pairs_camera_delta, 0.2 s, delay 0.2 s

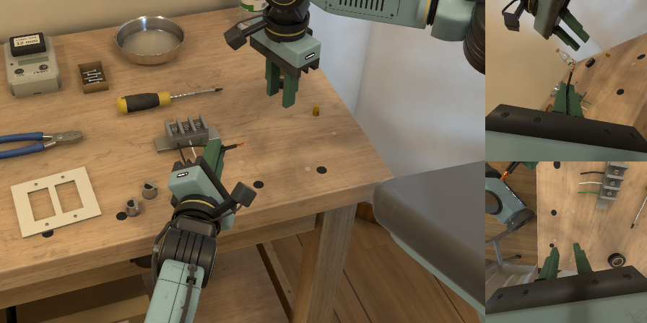R 62 -112 1043, -1 71 71, -63 -56 54, 28. L -41 -18 985, 15 -70 70, 44 68 59, 3. Camera 813, 2 -71 -71

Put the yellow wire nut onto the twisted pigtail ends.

R: position x=+34 y=-28 z=+47 rotation rx=+0.7 ry=-15.6 rz=-16.0 | L: position x=+0 y=+0 z=+0 rotation rx=-3.7 ry=+16.9 rz=-16.5 grip=-3
